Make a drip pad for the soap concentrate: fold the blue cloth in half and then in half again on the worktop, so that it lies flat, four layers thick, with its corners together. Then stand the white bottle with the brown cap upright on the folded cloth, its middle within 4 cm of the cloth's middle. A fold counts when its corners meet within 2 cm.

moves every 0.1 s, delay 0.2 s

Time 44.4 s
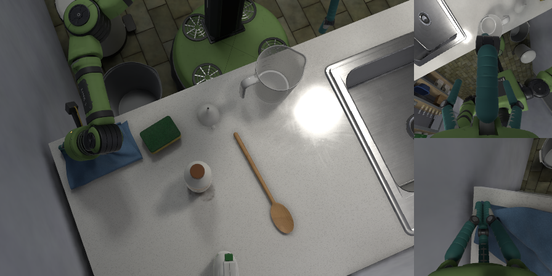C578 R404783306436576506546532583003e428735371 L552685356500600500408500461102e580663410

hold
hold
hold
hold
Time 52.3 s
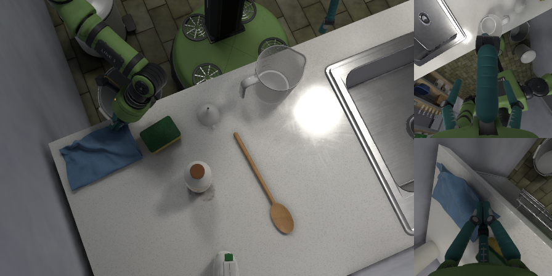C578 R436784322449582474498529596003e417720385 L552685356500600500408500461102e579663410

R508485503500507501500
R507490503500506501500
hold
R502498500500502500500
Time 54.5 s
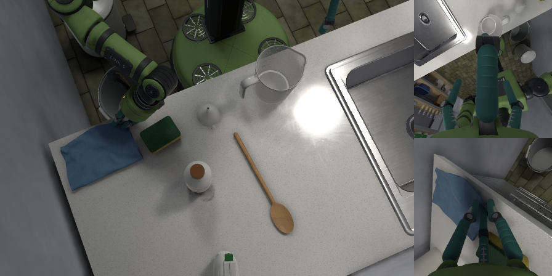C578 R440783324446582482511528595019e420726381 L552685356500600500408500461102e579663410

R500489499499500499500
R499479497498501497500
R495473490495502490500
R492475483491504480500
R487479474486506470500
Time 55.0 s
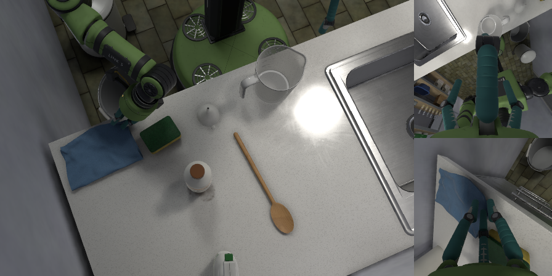C578 R440778323448583481513530595019e419723382 L552685355500600500408500461102e579663410

R485483468481507462500
R484491463479508457500
R483499459478509455500
R484506458478509456500
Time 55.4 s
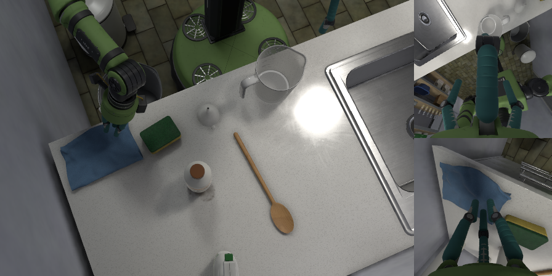C578 R435773312485593466535537586019e415710393 L552685356500600500408500461102e579663410

R484511459479509460500
R485512464482508467500
R487510471485506474500
R491506482490504484500
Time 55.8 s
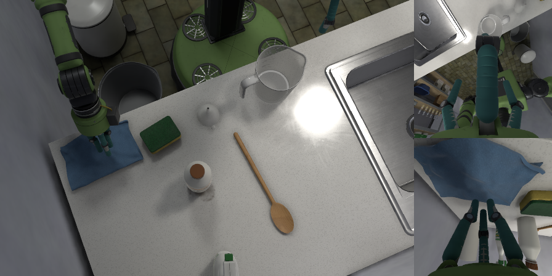C578 R431776300519583447558534574019e413709397 L552685355500600500408500461102e580663410

R496503491
hold
hold
hold
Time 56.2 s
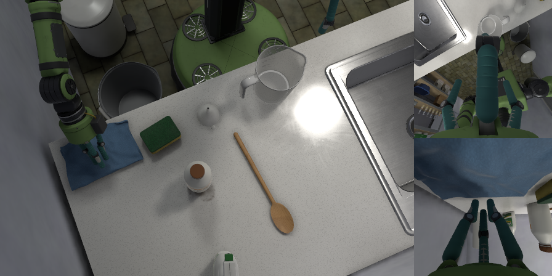C578 R429777297526576441563532570019e413711397 L552685355500600500408500461102e579663410

hold
R500508500500500500540
R500514501501500500540
R500517501501500500540
R500514500500500500540
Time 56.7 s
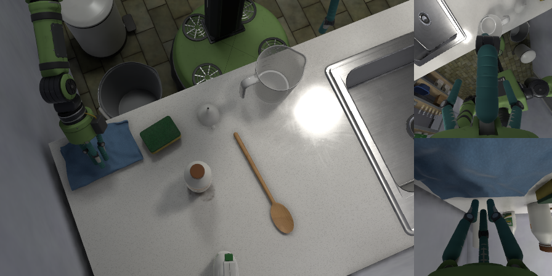C578 R429778297526576441563532570030e413712396 L552685356500600500408500461102e579663410

R500509500500500500540
hold
hold
hold
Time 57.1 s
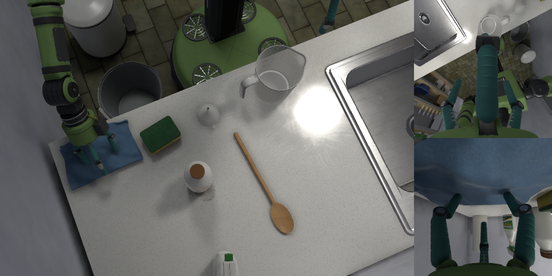C578 R429782297526577441564532570102e413713395 L552685355500600500408500461102e579663410

R500501500
R500502500
hold
R500503500
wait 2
R499503502500503500500
R497503506500507500500
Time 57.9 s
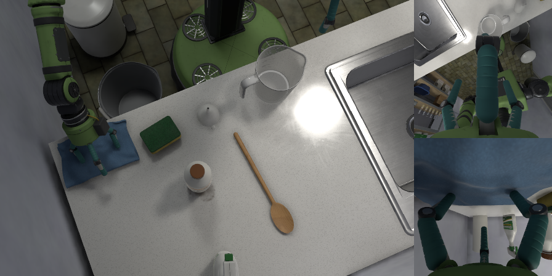C578 R429782297526577441564532570102e413713395 L553685356500600500408500461102e579663410

R495503510500512500500
R493503512500514500500
R493503513500515499500
R493503513500515499500
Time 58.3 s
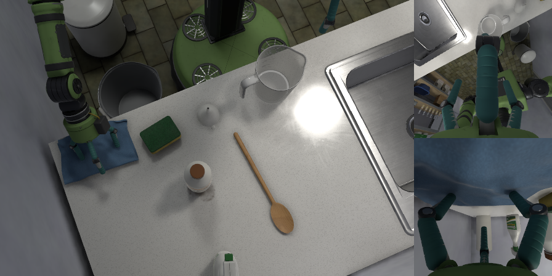C578 R428783299520577439570533563101e413710397 L553685356500600500408500461102e579663410

R493503513501515499500
R493503513501515500500
R495503511501512500500
R497502507500508500500
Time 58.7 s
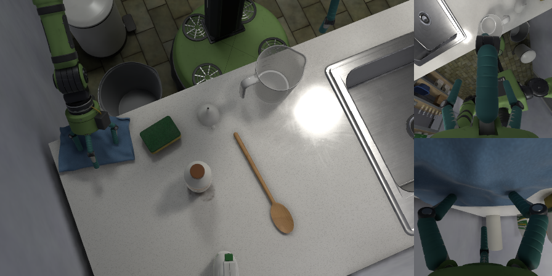C578 R425783303510577436580532551101e414703399 L553685356500600500408500461102e579663410

hold
hold
hold
hold
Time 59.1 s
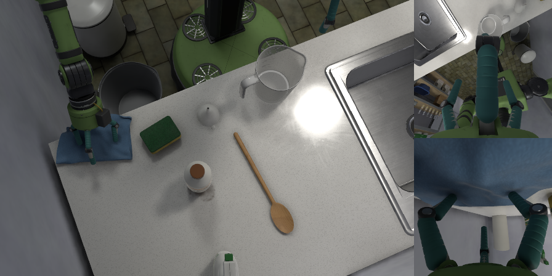C578 R425783305505576436583532545101e414701399 L553685356500600500408500461102e579663410

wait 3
R500500500
Re503494496
Re506488492
Re508484489
R500501500e509483488
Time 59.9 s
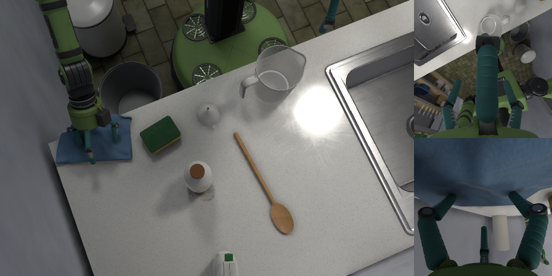C578 R425782305505577436583532545101e415699399 L553685356500600500408500461102e579664410

Re510484487
Re511484486
Re512484486
Re511486487
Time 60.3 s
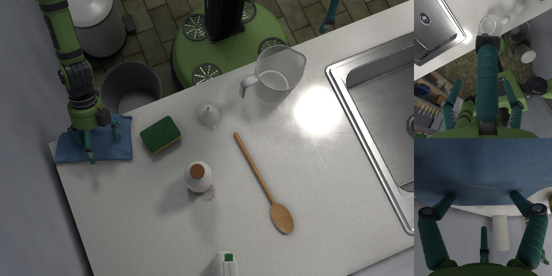C578 R425782305505577436583532545102e418694395 L553685356500600500408500461102e580663410

hold
Re507493491
R499501500500500500490
R498491503500501498490
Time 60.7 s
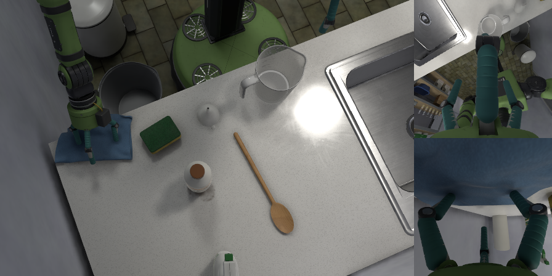C578 R425782305505577436583532545102e421690391 L553685356500600500408500461102e579663410

R497476507500501496490e531460486
R496472514499505486490e537456483
R494478522498510473476e526471489
R491491529497515461500e507493496
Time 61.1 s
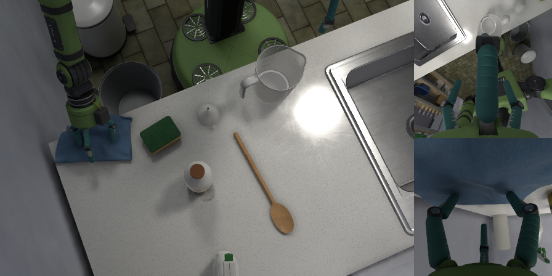C578 R423779306506576436584530544088e428680388 L552685355500600500408500461102e579663410

R487498531496518455500
R485503531496519452500
R485505531496519452500
R486510531496518452500
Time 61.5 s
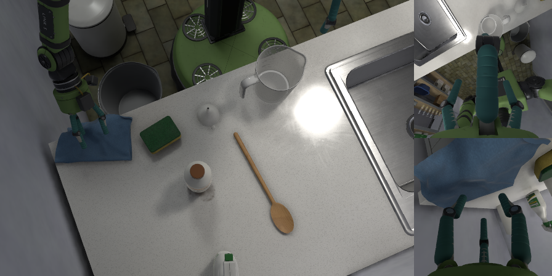C578 R421775315525568431596495529067e429680388 L553685356500600500408500461102e580663410

R486515531496518453500
R486520531496518453500
R485523531496519452500
R484525529496519452500e483561498
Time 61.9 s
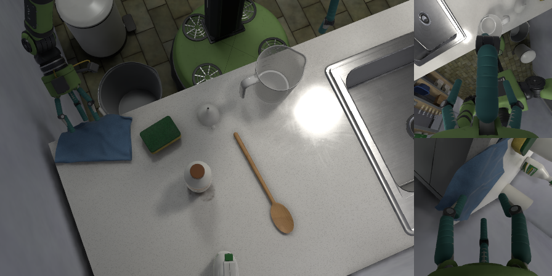C578 R416778325541547422584446511067e420693391 L553685356500600500408500461102e580663410

R484526526495519453500
R485528517495518455500
R487531506496518457500
R489529498496515462500
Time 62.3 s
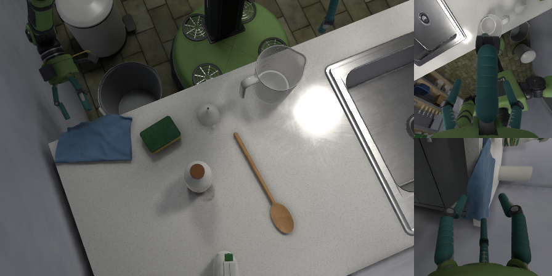C578 R411786334541521411546411500067e415712391 L552685356500600500408500461102e580663410

R491525494497513469500
R494517495498509479500
hold
hold
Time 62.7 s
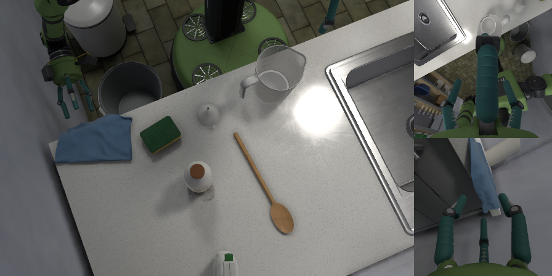C578 R407795334530502405503400499067e415729391 L552685355500600500408500461102e580663410

hold
hold
hold
R501503490500500501513
